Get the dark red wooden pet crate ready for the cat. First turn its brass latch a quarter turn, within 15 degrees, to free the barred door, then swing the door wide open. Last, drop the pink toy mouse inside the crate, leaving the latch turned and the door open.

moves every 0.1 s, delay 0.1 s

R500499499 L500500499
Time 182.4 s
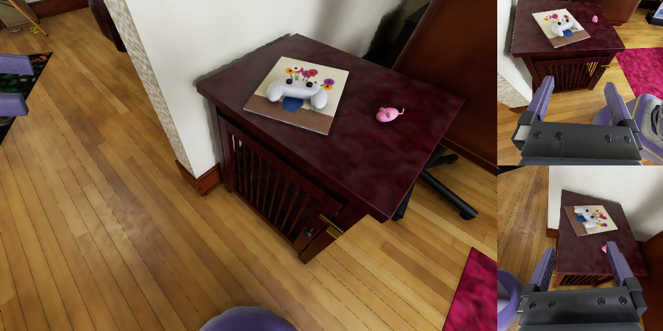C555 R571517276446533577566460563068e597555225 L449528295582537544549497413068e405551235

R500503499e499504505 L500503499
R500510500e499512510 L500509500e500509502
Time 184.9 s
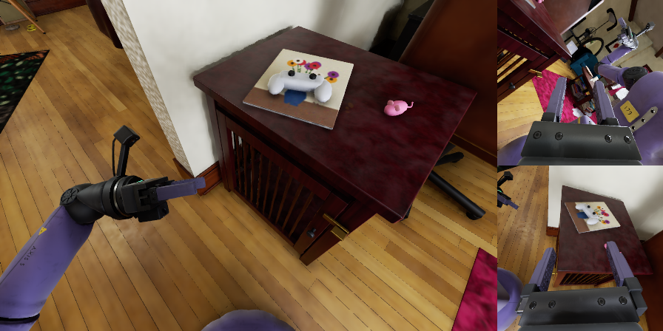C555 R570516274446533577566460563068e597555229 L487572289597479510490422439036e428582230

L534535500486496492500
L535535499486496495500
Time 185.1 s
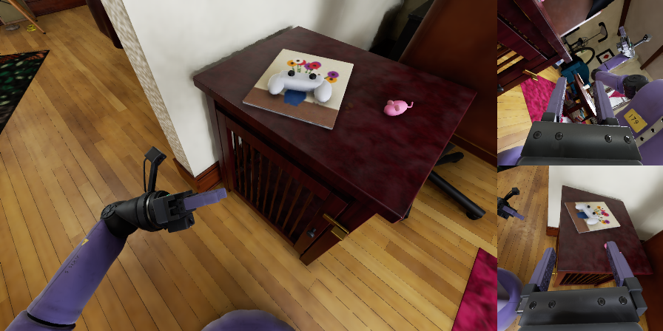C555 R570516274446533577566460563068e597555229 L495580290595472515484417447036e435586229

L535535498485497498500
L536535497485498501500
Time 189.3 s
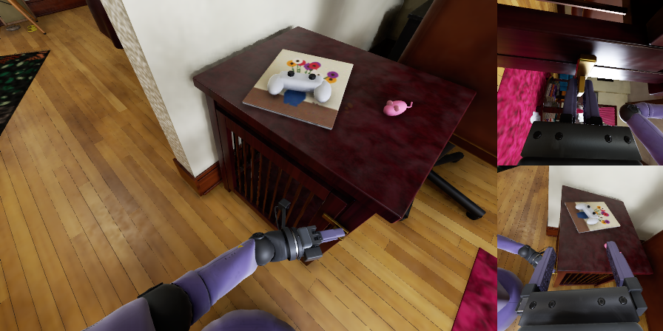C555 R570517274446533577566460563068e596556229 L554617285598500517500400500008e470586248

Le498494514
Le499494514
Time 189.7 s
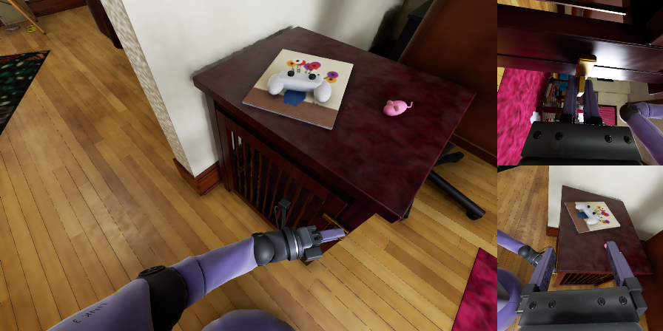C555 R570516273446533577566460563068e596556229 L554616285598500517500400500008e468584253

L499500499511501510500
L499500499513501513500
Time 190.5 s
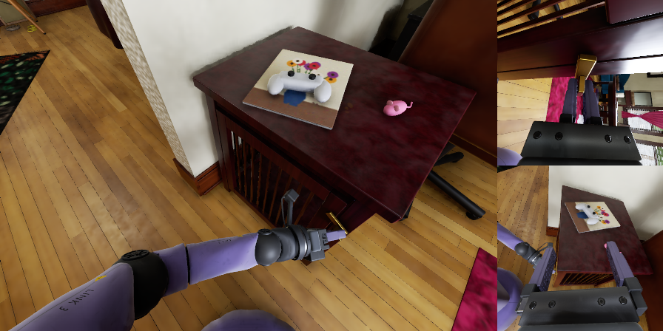C555 R570517274446533577566460563068e596556229 L554617286593529523536414464008e461582258

L499500500513501512500
L499500500513500513500
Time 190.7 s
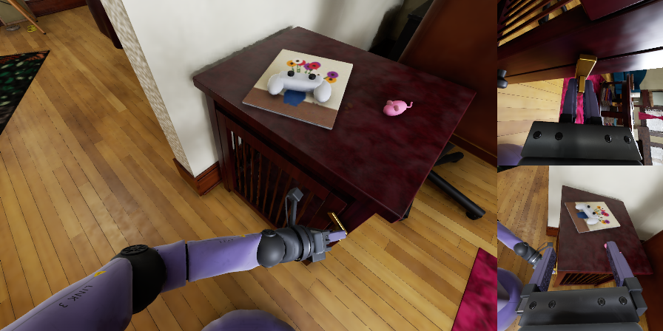C555 R570516274446533577566460563068e596556229 L554617286590536526544422455008e461580260

L499501500513500513500
L499500500513500513500
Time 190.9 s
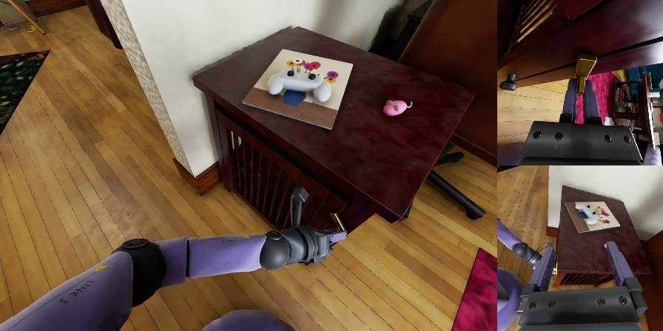C555 R570517274446533577566460563068e596556229 L554617286586542530551432448008e461579262

L499500500513501513500e506495506
L499500500512501513500
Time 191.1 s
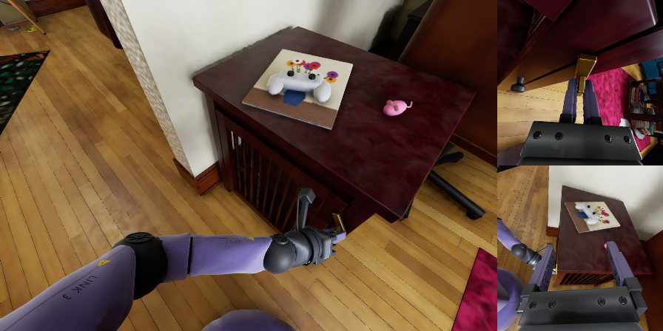C555 R570517274446533577566460563068e596556229 L554618286581547534558443441008e462578263

L499500500512500512500
L499500501513500512500
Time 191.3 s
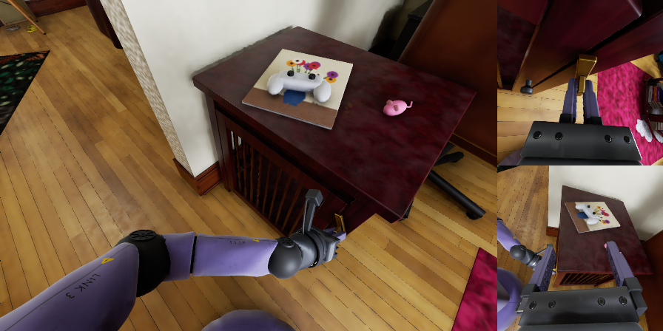C555 R570516274446533577566460563068e596556229 L554618286577551539562454437008e464577264

L499500501513500513500
L499500501513500513500
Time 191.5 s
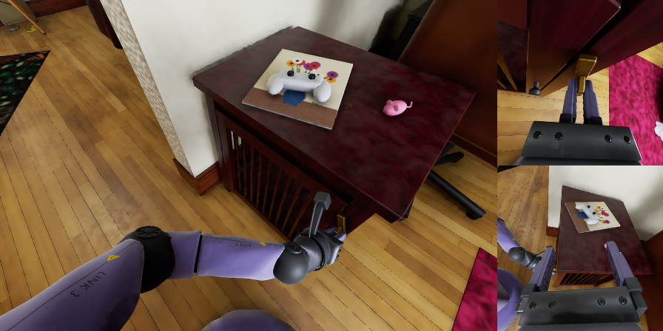C555 R570516274446533577566460563068e596556229 L554618286571554544566468433008e466576265

L499500501513500513500
L499500501513500513500
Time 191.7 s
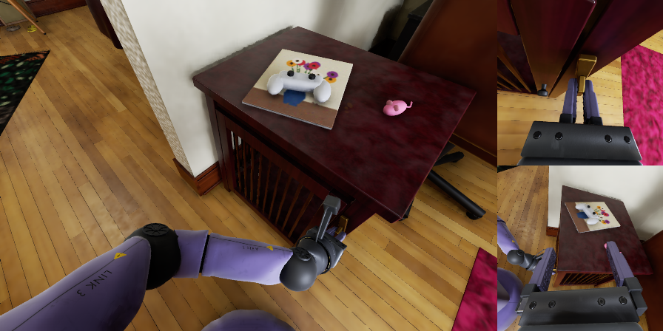C555 R570516274446533577566460563068e596556229 L553618286566556550569482430008e468575265

L498500501512500512500
L499500501507500507500
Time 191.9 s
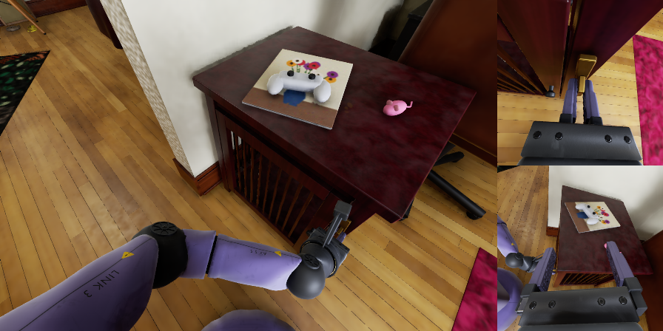C555 R570516274446533577566460563068e596556229 L553618286561557555570495429008e471575265

L499500500503500503500
hold
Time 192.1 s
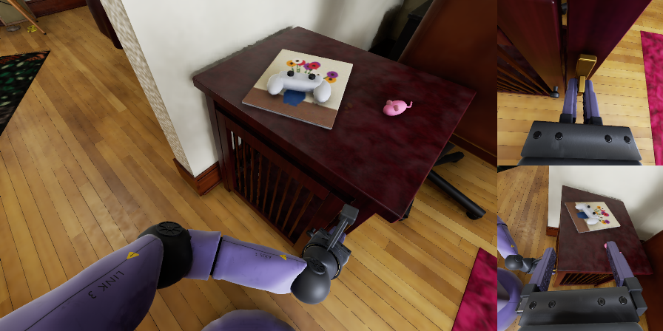C555 R570516274446533577566460563068e596556229 L553618286559557557570498429008e472574265

L499500500500500500500
L499500500499500499516
hold
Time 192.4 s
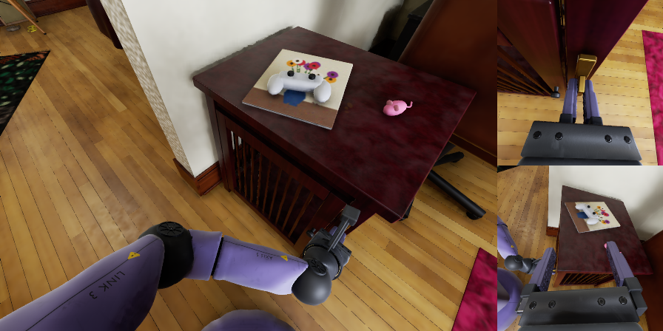C555 R570516274446533577566460563068e596556229 L553618286559557557570499429008e472574265

L499500500500500500500
hold
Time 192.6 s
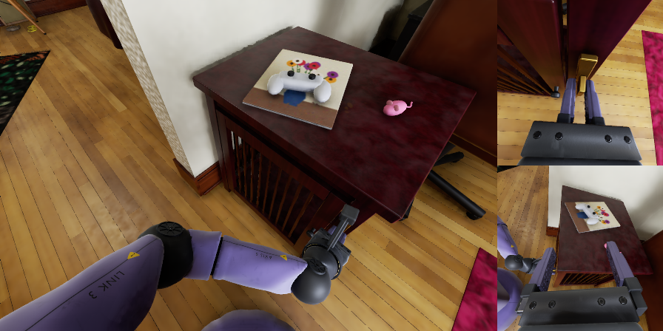C555 R570516274446533577566460563068e596556229 L553618286559557557570498429024e472574265

L499498498500500500521
L492497492
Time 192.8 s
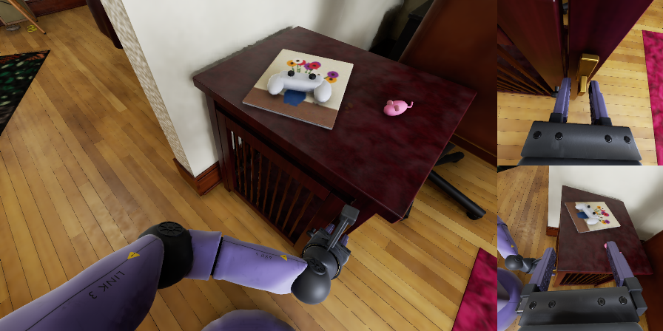C555 R570516273446533577566460563068e596556229 L553618286559557557570498429031e472574265

R499499499 L484497486
L482514494498500500500
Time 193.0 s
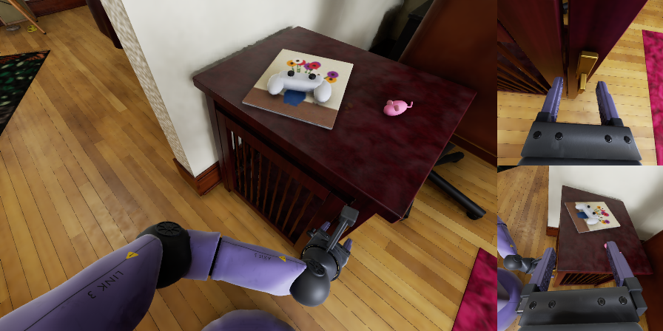C555 R570516273446533577566460563068e596556229 L551617284559557557570498429045e468575265

L484535507496500501500
L486544514496500502500
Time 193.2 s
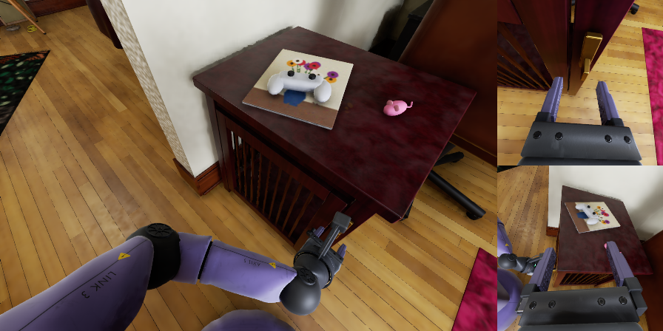C555 R570516273446533577566460563068e596556229 L547623284559559556570497429045e466577264

L488544515496500501495
L493538515497499501500
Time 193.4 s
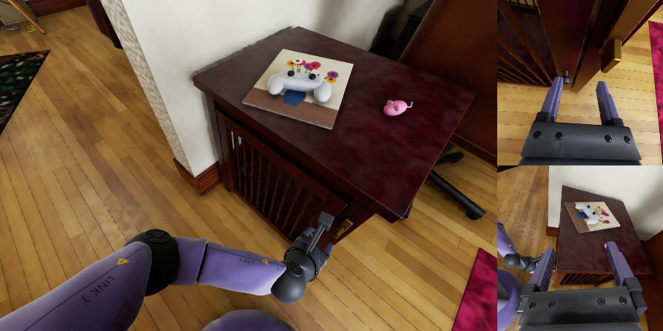C555 R570516273446533577566460563068e596556229 L544633288558561554570496429045e467579261

L499530515498499501500
L505521512
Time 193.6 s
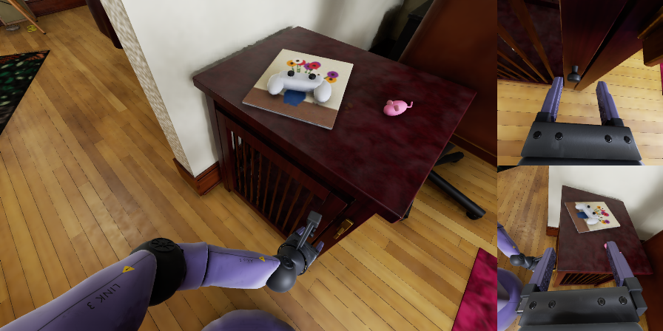C555 R570516273446533577566460563068e596556229 L544641291557563553571495430040e472580259

L508513509499500500500
L506506505
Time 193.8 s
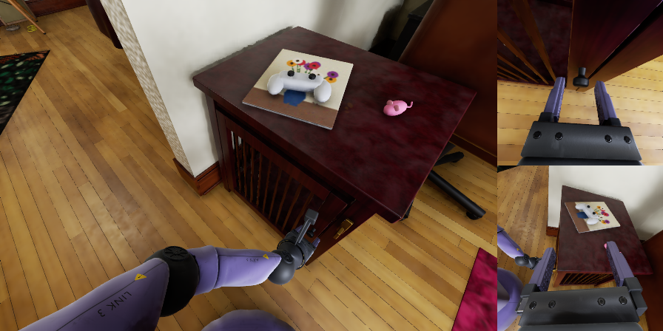C555 R570516273446533577566460563068e596556229 L545645294557563553571495430040e477580256

hold
hold
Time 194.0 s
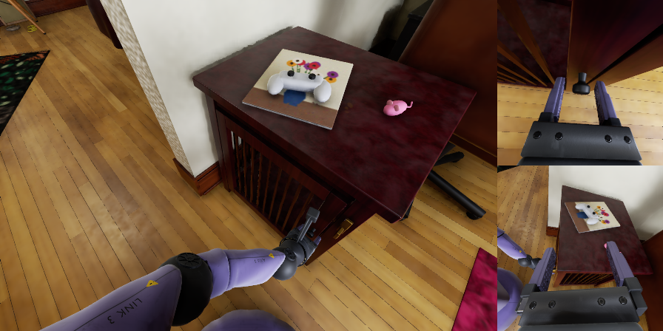C555 R570516273446533577566460563068e596556229 L546647295557563552571494430040e479580255

L499498499500500500460
hold
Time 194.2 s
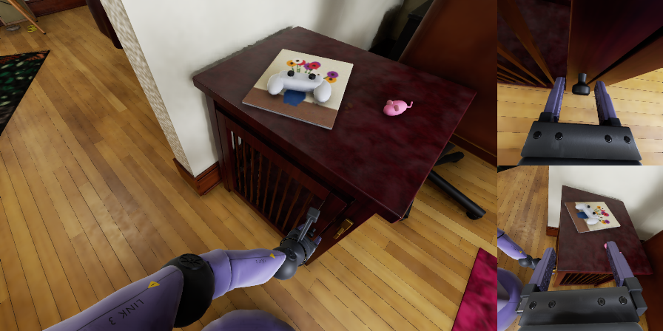C555 R570516273446533577566460563068e596556229 L546647295557563552571494430040e479580255

hold
hold
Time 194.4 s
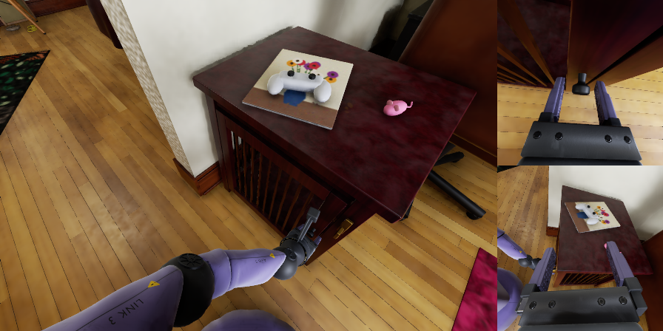C555 R570516273446533577566460563068e596556229 L546647295557563552571494430029e479580255

L499498500
hold
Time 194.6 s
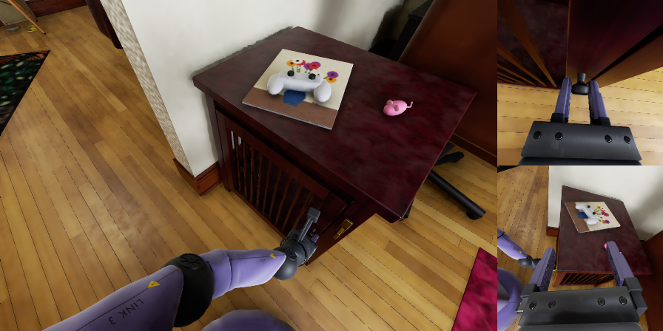C555 R570516274446533577566460563068e596556229 L546647295557563552571494429022e479580255

L499498500
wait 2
L487498490501505500500
L473498479501510500500
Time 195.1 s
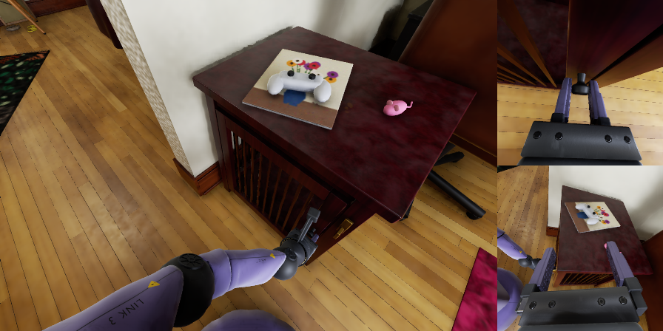C555 R570516274446533577566460563068e596556229 L545647294558563552570494429022e474580256

L464498474500513500500
L460499473500514500500
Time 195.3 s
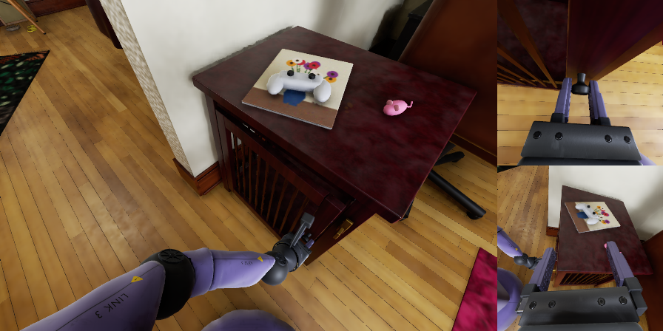C555 R570516273446533577566460563068e596555229 L538646288562563546563495423022e462581258

L458500475500514501500
L457500477500514501500
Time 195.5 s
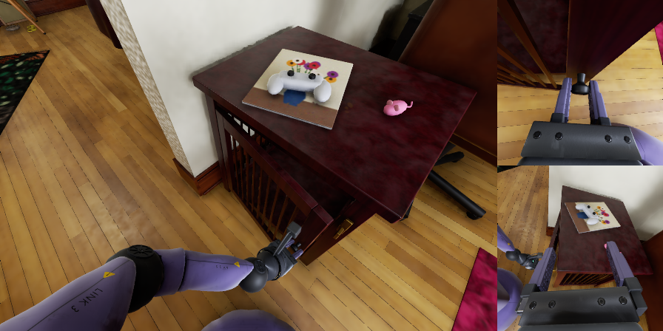C555 R570516273446532577566460563068e596556229 L529646282568563539554494416022e451580259

L455501480500514501500
L454501482500513501500
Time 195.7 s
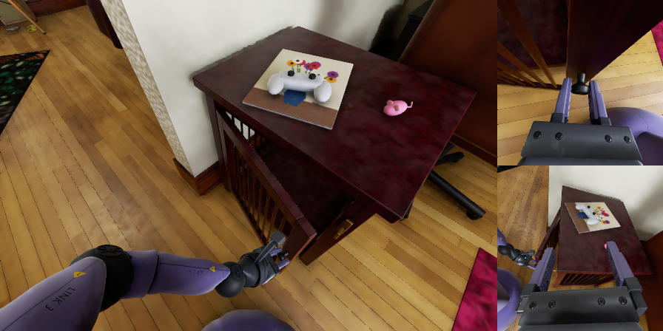C555 R570516273446532577566460563068e596556229 L520646277571563531544494410022e441579257

L453501485500513501500
L453502488500514501500
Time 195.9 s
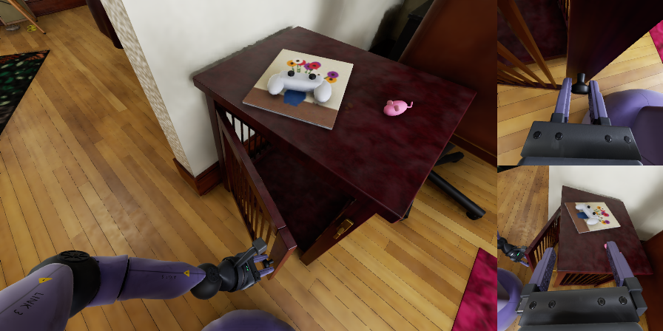C555 R570516273446533577566460563068e596556229 L510646273574563523534494406022e432577252

L451502490500514501500
L449503493501513501500
